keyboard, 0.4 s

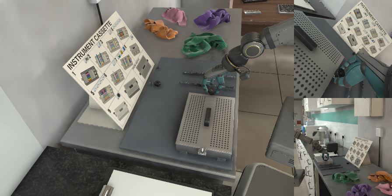R 177 580 658, 0 100 0, -96 0 30, 14, tips 12 20 105, 13 55 105, 5 38 58. Base. Camera 642, -7 67 74, 99 11 0

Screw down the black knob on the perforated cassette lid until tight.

> z3 thumb -13 0 1 index 11 0 1
